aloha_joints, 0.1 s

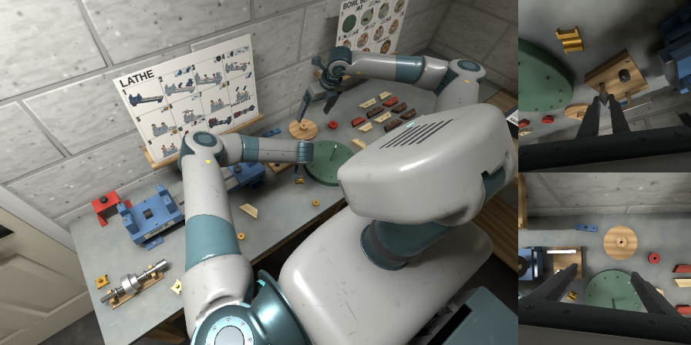R joints 86 68 -87 114 -100 81 -124, 577 -411 203, 21 1 -98, -16 -99 -4, 116. L joints 82 -15 -115 89 39 -65 -84, 559 -292 71, 56 -32 -77, 49 87 0, 19. Torso joints 806. Base. Camera 49 220 926, 47 -34 -82, -57 -82 1
[1.439, -0.265, -2.000, 1.549, 0.672, -1.133, -1.467, 0.15, 1.498, 1.190, -1.514, 1.982, -1.749, 1.421, -2.172, 0.91, 0.806, 0.000, 0.000, 0.000]

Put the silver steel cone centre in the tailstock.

[1.453, -0.262, -1.990, 1.560, 0.684, -1.139, -1.470, 0.00, 1.498, 1.190, -1.514, 1.981, -1.749, 1.421, -2.173, 0.91, 0.806, 0.000, 0.000, 0.000]
